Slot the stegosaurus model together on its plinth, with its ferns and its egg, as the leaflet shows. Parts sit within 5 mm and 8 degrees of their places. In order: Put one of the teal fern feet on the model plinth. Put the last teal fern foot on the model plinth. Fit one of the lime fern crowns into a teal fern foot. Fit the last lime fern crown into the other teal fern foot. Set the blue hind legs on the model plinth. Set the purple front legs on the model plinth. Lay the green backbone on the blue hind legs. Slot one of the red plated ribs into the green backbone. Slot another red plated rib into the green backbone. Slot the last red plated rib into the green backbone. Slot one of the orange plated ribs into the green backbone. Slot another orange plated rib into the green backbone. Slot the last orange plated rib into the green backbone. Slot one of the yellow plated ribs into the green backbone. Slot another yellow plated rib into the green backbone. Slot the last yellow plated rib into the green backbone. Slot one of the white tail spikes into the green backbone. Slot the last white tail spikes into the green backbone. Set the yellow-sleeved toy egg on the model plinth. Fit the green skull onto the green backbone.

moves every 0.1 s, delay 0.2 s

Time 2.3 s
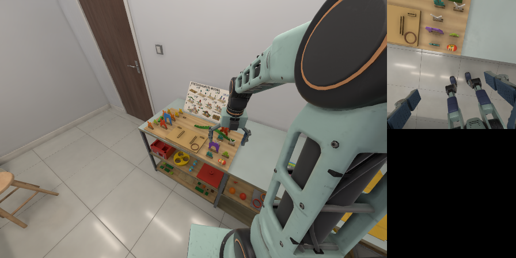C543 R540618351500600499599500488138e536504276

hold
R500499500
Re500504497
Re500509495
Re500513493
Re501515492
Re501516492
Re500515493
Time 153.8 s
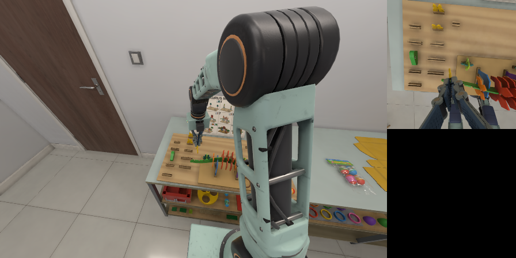C543 R507629359500600499599500513003e521510288

R513506483499516500500
R512510486499514500500
R508513490500509500500
R504513495500504500500
R502509499
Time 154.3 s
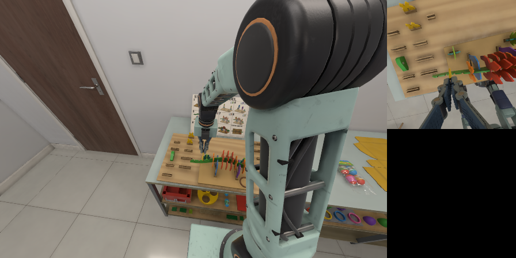C543 R513633351499600499599500487003e523508284

R500504500
hold
R500500500
hold
hold
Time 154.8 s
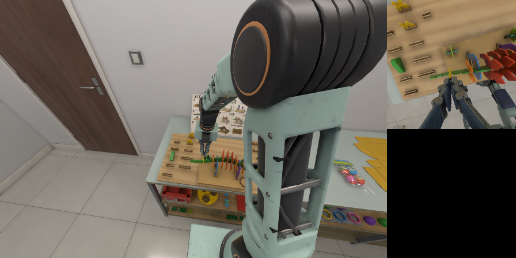C543 R514636350500600499599500486003e523508285

R501501500500500499500
R502503500
R501504500
R501504500
R500505499
R500505499
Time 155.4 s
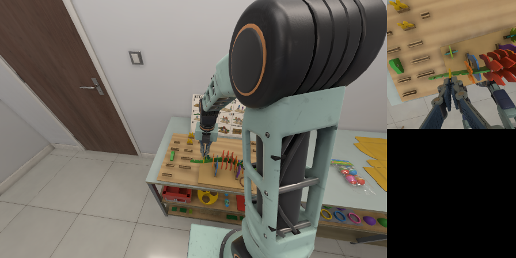C543 R515637350500600499599499486003e522509286

R500505500
R500506500
R500506500
R500505500
R500505500
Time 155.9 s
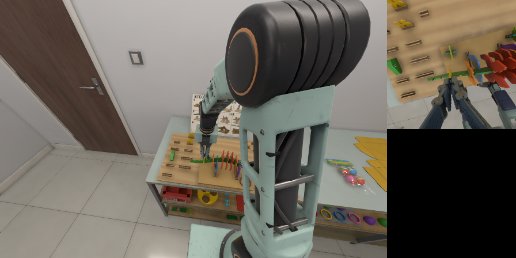C543 R515640350501600499599499486003e522510287

R500506500
R500506500
R500505500
R500505500
R500505500e495503502
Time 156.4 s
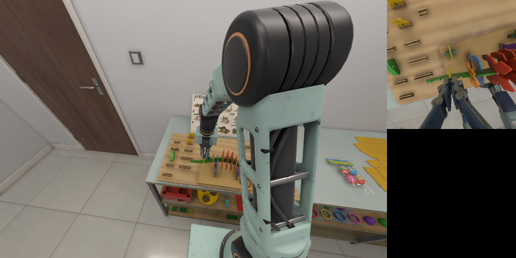C543 R515643350501600499599499486003e521510289

R500506500
R500504500
R500502500
hold
hold
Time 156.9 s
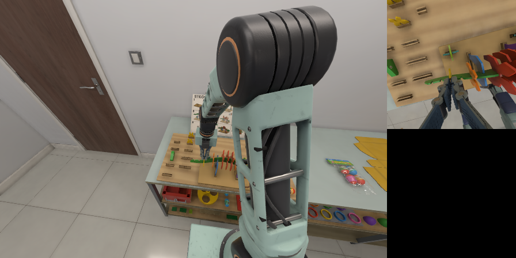C543 R515645350500600499599499486003e519511290

R500500500500499500514
R500500500500499500503
R500499500
R500494500
R500488500
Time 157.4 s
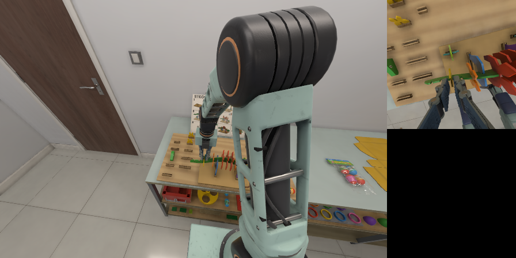C543 R515645350500600499599499487008e520511290

R499482502
R497479506500500500538
R493484516
R489492527
R485499538500501500500
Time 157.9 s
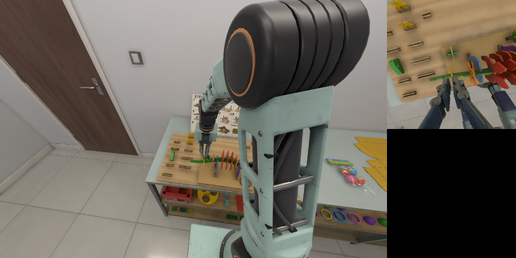C543 R513636353500600499599500487014e520510288

R482504544
R481507545
R481510546
R482513545
R482515544
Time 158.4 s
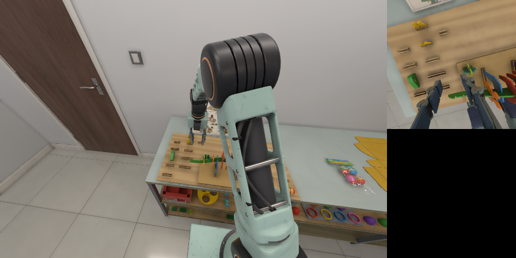C543 R504638376501600499599499486046e514521304

R482517542
R484518539
R487519532502500501500
R491518524
R494514514
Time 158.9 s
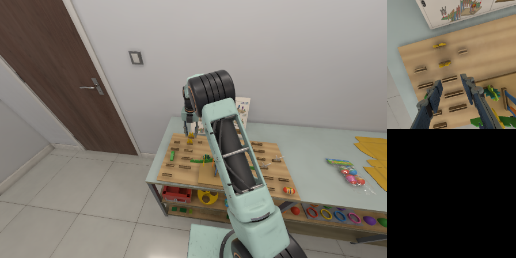C543 R495648397501600499599499486046e508539320

R497510507
R499505503
R500502500
hold
R500500500
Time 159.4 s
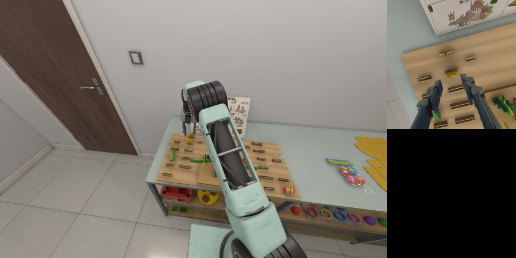C543 R494652402500600500599500486046e508544324

R500501500
R500505500
R500510500
R501516500
R501520500
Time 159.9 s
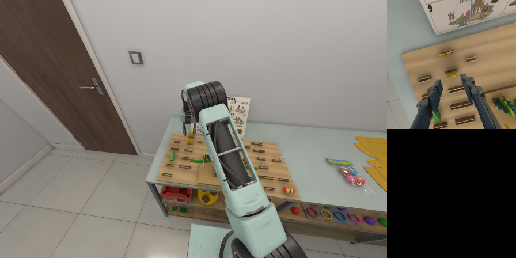C543 R494654402500600500599500486046e507545324

R500520499
R500517500
R500511500
R500508500
R500504500
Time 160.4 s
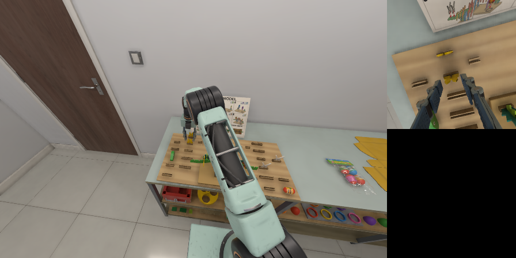C543 R494664402500600500599500486046e507550327

hold
hold
R500500500500500500477
hold
hold
hold
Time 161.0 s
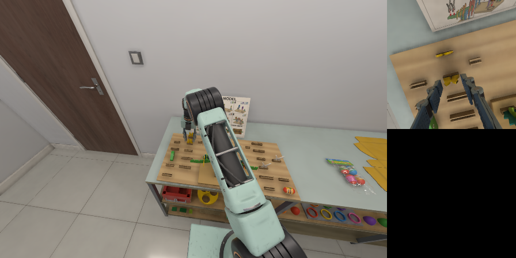C543 R494665402500600500599500486040e507550327

hold
hold
R500496500
R500490500
R501482499
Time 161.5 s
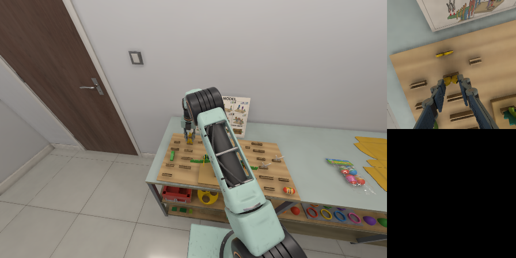C543 R494664401500600500599500486031e507550327

R502476497
R503474493500505500500
R506477488499512500500
R508481485499516500500
R509483483500518500500
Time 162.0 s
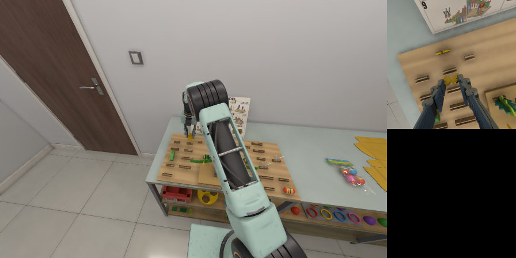C543 R495653399500600500597500477031e508541322

R509483481500518500500
R511483480499518499500e496481482
R511484480499517500500
R511485479499517500500
R511485479499518500500
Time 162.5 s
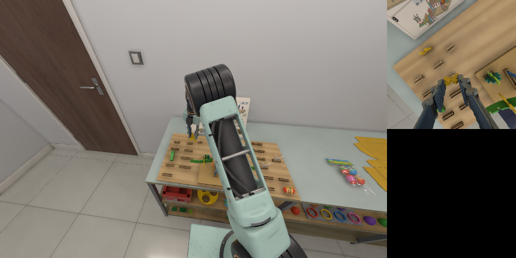C543 R501644388500600500585500447031e508530312

R511486478499518499500
R511486478499518499500
R512487478499517500500
R512488478499517500500
R512489478500518500500
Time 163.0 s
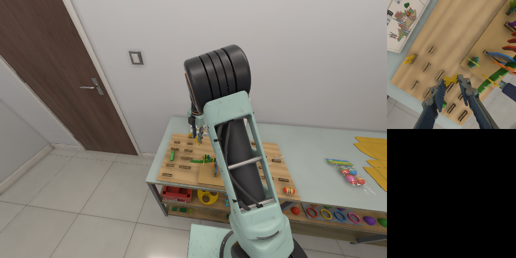C543 R507636376500600500562500422031e509521301

R512490478500518500500
R511491479499517500500
R511492479499517499500
R511493479499517499500
R511494479499518500500
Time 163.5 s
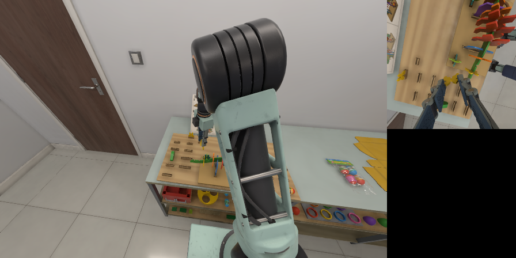C543 R513631364500600500533500406031e512513290

R511496480499518500500
R510498481499517500500
R509501482500518500500
R509505484500516500500
R508511486499513500500
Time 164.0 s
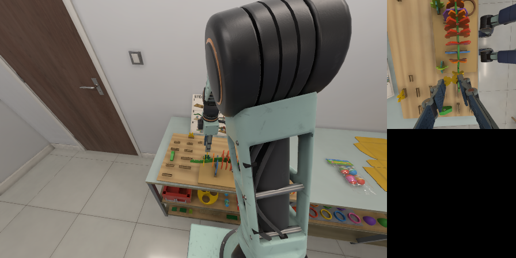C543 R518629354500600499500499400031e515509282

R505514491499509500500
R502513496
R500509498500501499500
R500504499
hold
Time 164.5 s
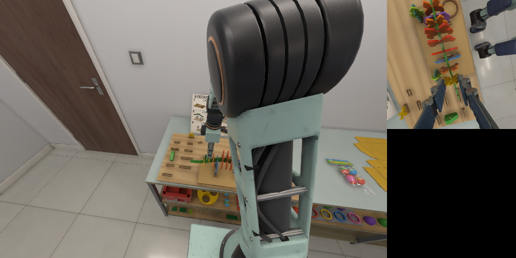C543 R521635349500600498486498401031e515509283

hold
R500500501501500501500
R499501500
R499503500501499500500
R499504500
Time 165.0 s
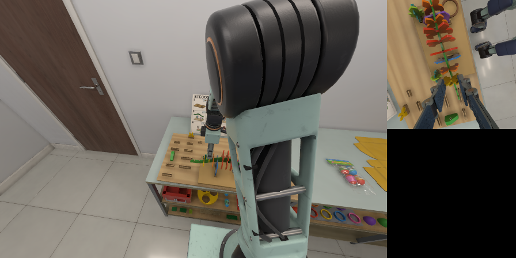C543 R521635349500600499486499401031e515509283

R499504500501500500500
R500505500
R500505500
R500506500
R500505500
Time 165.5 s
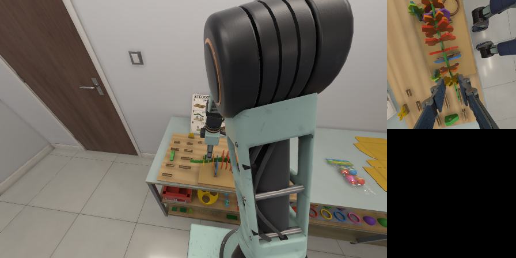C543 R520638349500600501486501401031e514509283

R501505500
R500505500
R500506500
R500506500
R500506500
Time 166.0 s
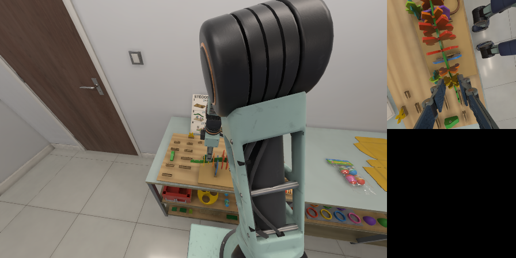C543 R520641349500600501486501401031e513511285

R500505500
R500505500
R500505500
R500506500
R500504499
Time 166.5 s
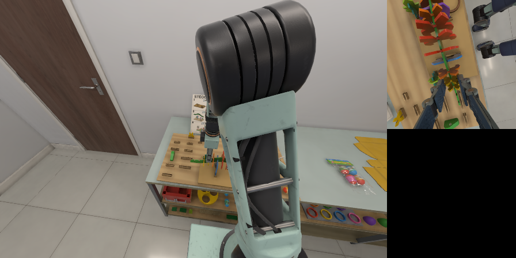C543 R520644349500600501486501401031e512512287

R500502499
hold
hold
R500500500500500500514
R500500500500500500508
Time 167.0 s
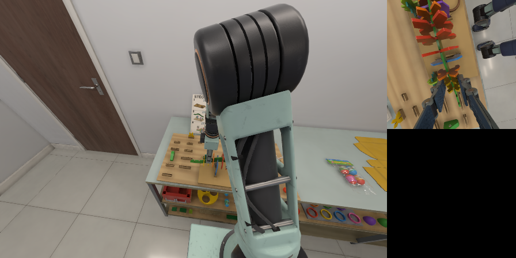C543 R520645349500600501486501401031e512512288

hold
hold
R500497500
R500490500
R500482501
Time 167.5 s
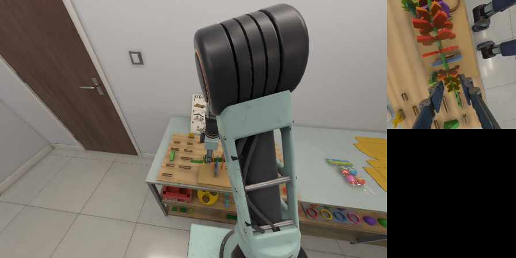C543 R520644349500600501486501401039e512512287

R499476503
R496478511500500500483
R491485523
R487494535e483515521
R483499545499500500500
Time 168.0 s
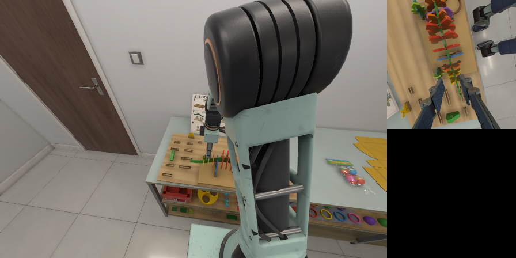C543 R519634354500600501486501401027e513510285

R482504550
R482507550
R481510551
R481511551
R482513549
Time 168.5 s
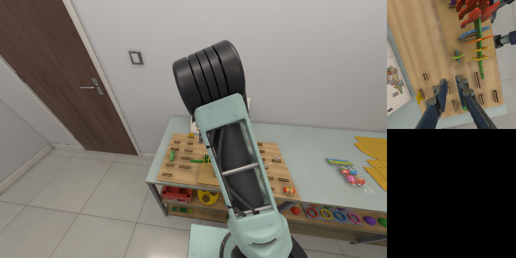C543 R509636380500600499486499401022e504525304

R482515549
R482517548
R483519547
R485520542
R488521534
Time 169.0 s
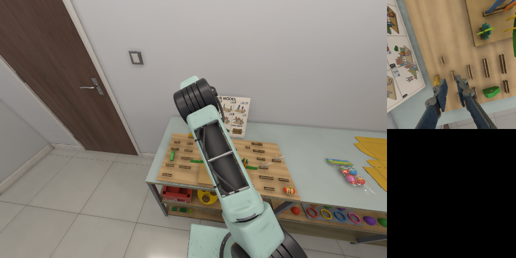C543 R500644406501600499486499401022e502548323

R492518523
R495515513
R498509505
R499504502
hold
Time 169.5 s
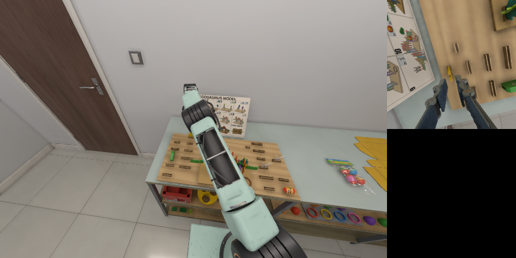C543 R496653417500600500486500401022e504564332

hold
hold
R500505500
R500512501
R501518501
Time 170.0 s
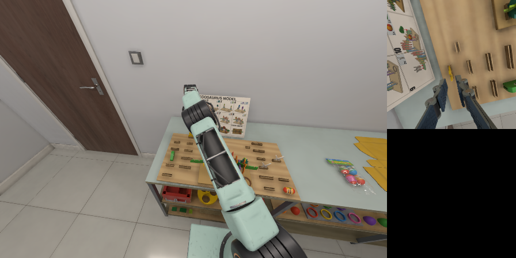C543 R496654418500600500486500401022e504564332

R501518501
R500515501
R500509501
R500504500
hold
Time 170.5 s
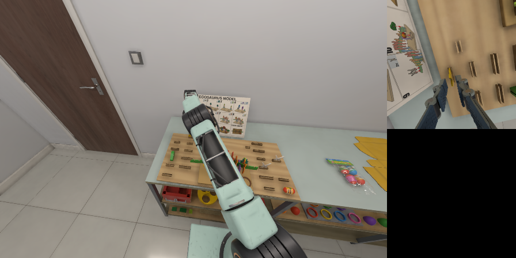C543 R496662418500600500486500401022e504569333

hold
R500500500500500500478
hold
hold
hold
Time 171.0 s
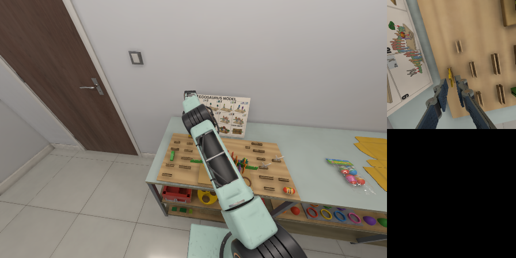C543 R496662418500600500486500401010e504569333

hold
hold
R500499500
R500493500
R500486500
R502479498
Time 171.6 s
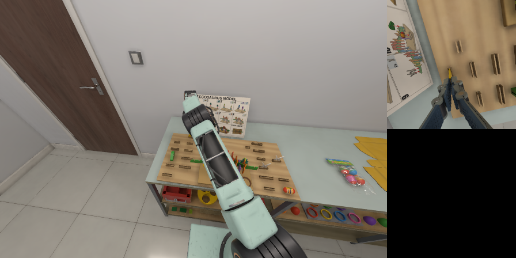C543 R496662418500600500486500401003e504568333

R505475495500499500500
R512474489499493500500
R519475482499487500500
R524476477499483500500
R526477474500482500500
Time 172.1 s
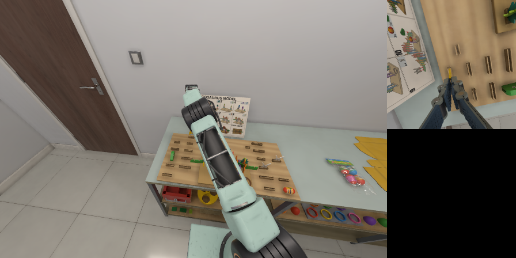C543 R500650415500600500493500400003e505555328

R529478472500482499500e507461478
R531478471499483499500e509465478
R532479470499483499500
R533480469499482499500
R532481469499482499500
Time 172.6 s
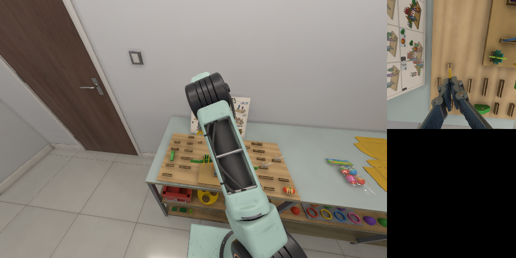C543 R515638400500600501526501403003e511533316

R533481468499483499500
R535482467499483499500
R534484468498483500500
R534486469498483499500
R534487468499482499500
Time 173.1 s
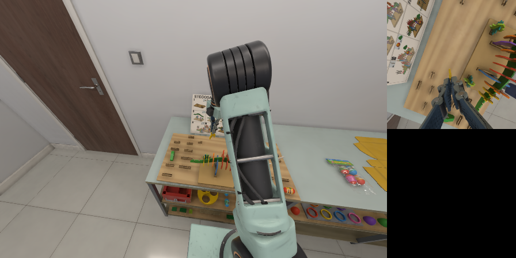C543 R532628382500600501556501417003e521518302

R534487467499482499500
R534489468499483500500
R533492470499483500500
R533494469499482499500
R532497469499482499500
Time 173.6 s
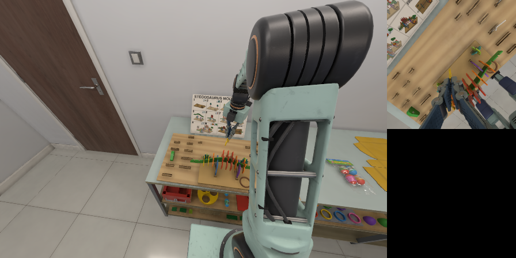C543 R551621364499600500580501441003e531509288

R531500470499483499500
R529505473499483499500
R527510475499483500500
R524518477499484500500
R519524482500487499500
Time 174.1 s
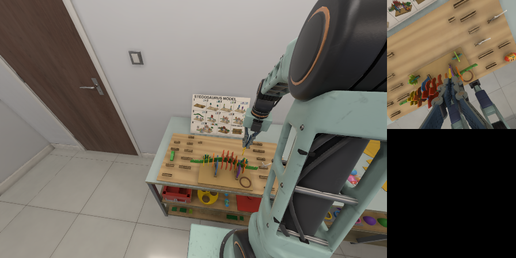C543 R567622348500600500595500470003e538505280

R512529489500492499500
R506529495
R502523498
R500514499
R500506500
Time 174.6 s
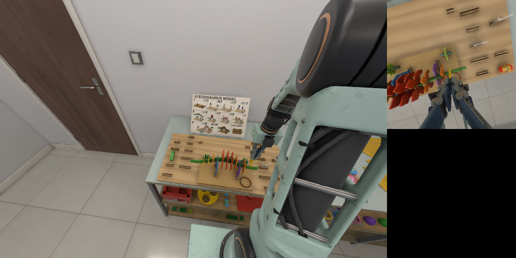C543 R574635341500600499599500485003e540508286

hold
hold
hold
R499500500
R498501500500499500500
R498503501
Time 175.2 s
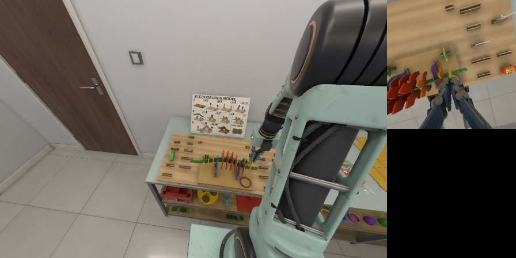C543 R574638341500600499599500485003e540508287

R499504501
R499504500
R500504499
R500505500
R500506500
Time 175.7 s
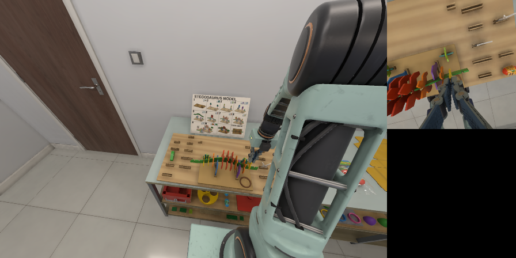C543 R573639342500600499599500486003e540509288

R500506500
R500506500
R500505500
R500505500
R500505500
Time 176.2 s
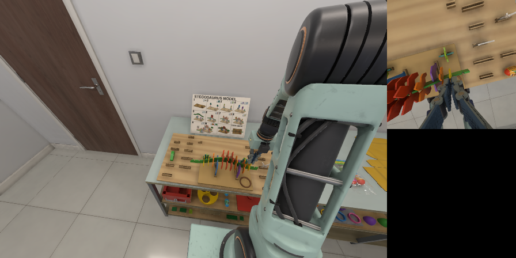C543 R573642342500600499599500486003e541510290

R500506500
R500506500
R499505500
R500505500
R500505500
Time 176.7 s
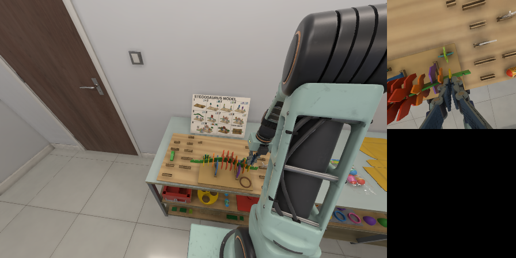C543 R573645342500600499599500486003e541511292

R500504500
hold
hold
hold
R500500500500500500514
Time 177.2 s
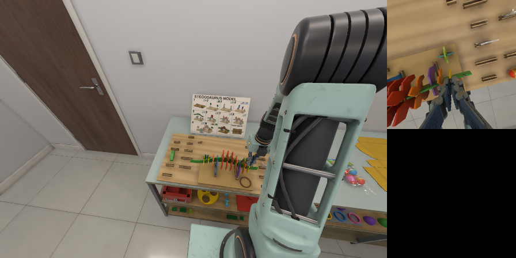C543 R573647342500600499599500486003e541511293

R500500500500500500503
R500496500
R500490500
R501482500
R501476500
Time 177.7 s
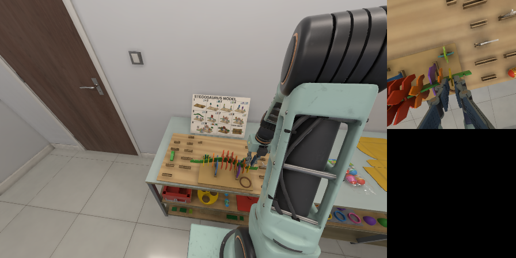C543 R573645342500600499599500486008e541510292

R502478501500496500514
R505487502500490500500
R509495504499485500500e501501502
R510499505499483500500
R510501504500482500500
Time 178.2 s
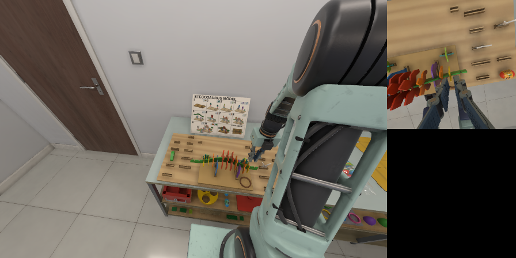C543 R576637343500600500600500499022e541508287

R512503504500481500500
R513504505500481500500
R513504506500482499500
R512504505501482499500
R513505505500481500500
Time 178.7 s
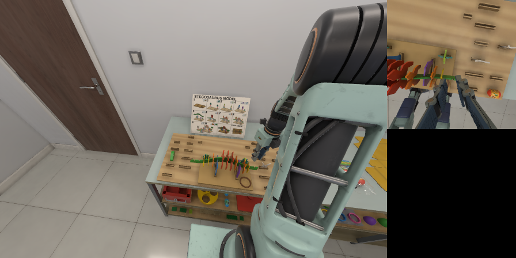C543 R582638345500600499594500534022e545510291

R513506506500481500500
R513507506500482500500
R513506505500482500500
R514506505500481500500
R513507505501481500500
